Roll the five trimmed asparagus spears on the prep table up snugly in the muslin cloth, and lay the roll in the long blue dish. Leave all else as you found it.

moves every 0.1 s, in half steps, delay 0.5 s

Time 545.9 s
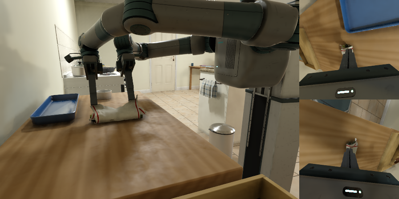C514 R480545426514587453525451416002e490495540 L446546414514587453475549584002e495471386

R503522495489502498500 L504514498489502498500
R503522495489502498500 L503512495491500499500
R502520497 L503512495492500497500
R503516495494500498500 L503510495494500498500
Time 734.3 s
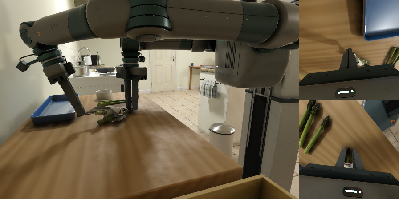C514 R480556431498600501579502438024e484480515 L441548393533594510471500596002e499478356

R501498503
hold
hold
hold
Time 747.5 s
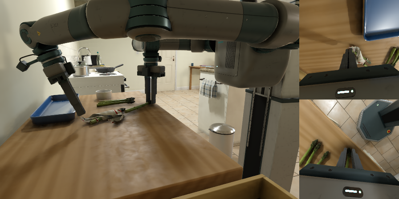C514 R500556457499600501579502438020e489481539 L441548393533594510471500596002e499478356

R497484508497516501500
R493490510497522501500
R489496509499526502500
R486498507500528500500
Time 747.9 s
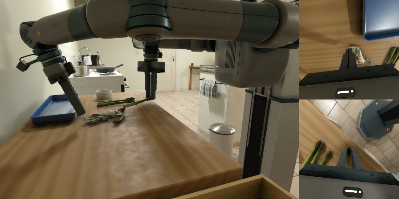C514 R500551458498600500576502435020e490477541 L441548393533594510471500596002e499478356

R482498505500530500500
R478498504500530500500
R477498502499530502500
R476498501499528502500
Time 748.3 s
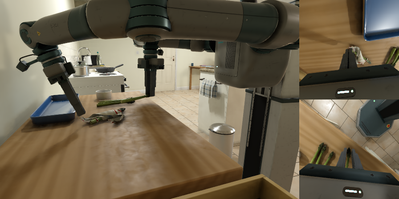C514 R499548459497600499570501428020e491475543 L441548393533594510471500596002e499478356

R477500499500524500500
R476504496498520499500
R474506495499518497500
R473510494499518497500
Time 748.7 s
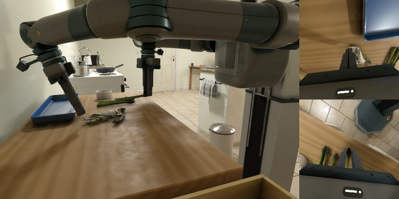C514 R496548460497600499556501417020e491475545 L441548393533594510471500596002e499478356

R471512493501516498500
R472514491501516498500
R474514492501516498500
R478516493501516498500
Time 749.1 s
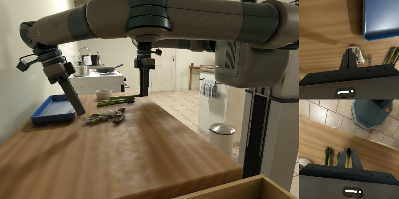C514 R492548460497600499543501410020e491476545 L441548393533594510471500596002e499478356

R484516494
R488514497
R489514498499502502500
R491514499
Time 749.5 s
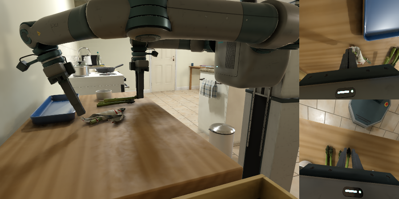C514 R487551459499600500534500406020e490477543 L441548393533594510471500596002e499478356

R494516498
R496514499
R498510499
hold
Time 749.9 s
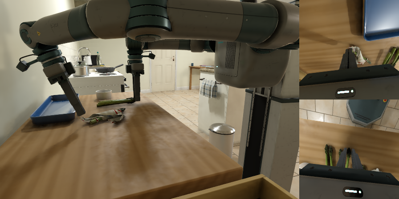C514 R483554458500600500528500404020e490479542 L441548393533594510471500596002e499478356

hold
hold
hold
hold
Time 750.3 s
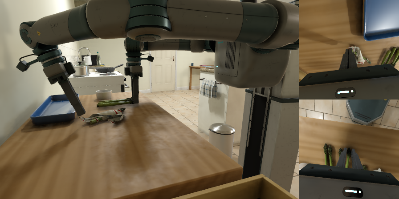C514 R482556458500600500527500404020e490481542 L441548393533594510471500596002e499478356

R503498499
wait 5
R499500497
R497500498
R497502498
R497502498
R498500499
hold
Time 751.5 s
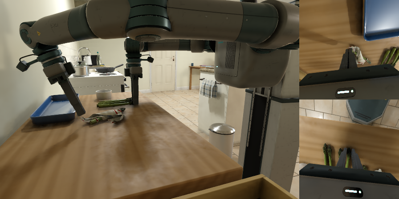C514 R481557458500600500527500404020e490482542 L441548393533594510471500596002e499478356

R500498500500500500500
hold
hold
hold
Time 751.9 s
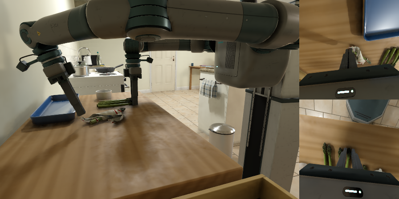C514 R481558457500600500527500404020e489482541 L441548393533594510471500596002e499478356

hold
hold
hold
R503498499500500500515
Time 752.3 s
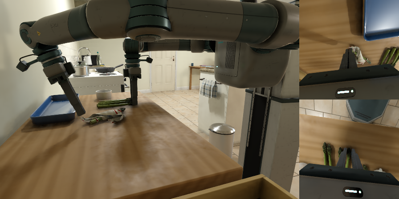C514 R480558457500600500527500404020e489482541 L441548393533594510471500596002e499478356

R503498499500500500506
hold
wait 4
R503492499e499492497
R503484499
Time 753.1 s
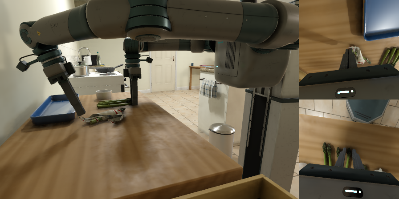C514 R480558457500600500527500404026e489482541 L441548393533594510471500596002e499478356

R503476499
R503472499500500500505
R502466494
R499462483
R498470482
R500482486500500500505
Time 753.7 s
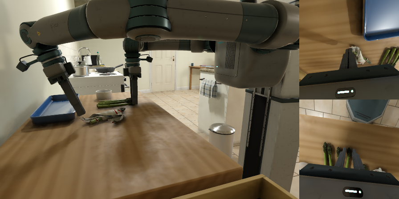C514 R480556457500600500527500404026e489481541 L441548393533594510471500596002e499479356

R501492496
R501496498500500500497
R502498501
hold
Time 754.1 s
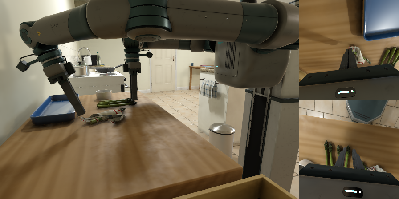C514 R480551455500600500527500404026e489478540 L441548393533594510471500596002e499479356

hold
hold
R494496487500490500500
R486494471500478500500
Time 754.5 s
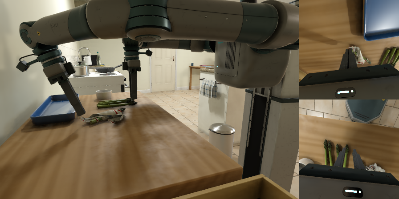C514 R480550454500600500527500404028e489477539 L441548393533594510471500596002e499479356

R481494461500470500505
R478496457500466500503
R480496458500466500500
R482498459499466502500
R482498462499466502500
R482498462499466502500
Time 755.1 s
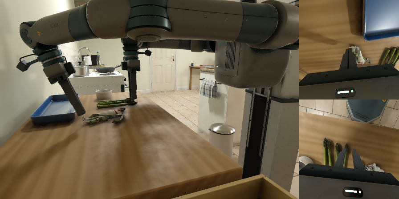C514 R479549453500600500532500405028e488477537 L441548393533594510471500596002e499479356

R483500464500468500500
R486502467500470500500
R488504468500472500505
R488508468499474502500
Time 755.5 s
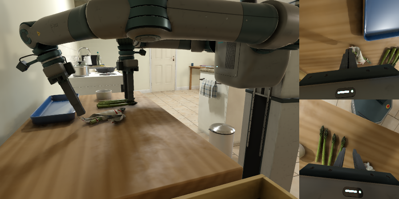C514 R475549445501600500550500413031e486477529 L441548393533594510471500596002e499479356

R489510469499474502500
R490512472499474502497
R489514473499474502500
R491516474499476502500
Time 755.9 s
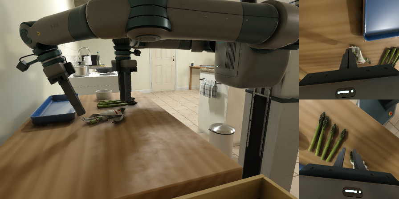C514 R472549439501600500566499425031e485478523 L441548393533594510471500596002e499478356

R495512482500482500500
hold
hold
hold
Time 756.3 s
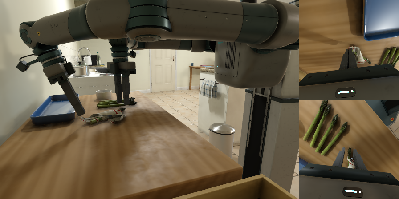C514 R470551434501600500577499436033e484479517 L441548393533594510471500596002e499478356

hold
hold
hold
hold
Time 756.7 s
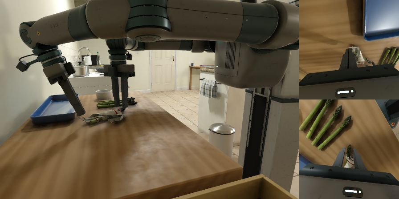C514 R468553430501600500583499445033e484481514 L441548393533594510471500596002e499478356

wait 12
R503502499
R501506498e496500495
R501510498
R500512500
R502514501
R500512500
R500510500
R502508501
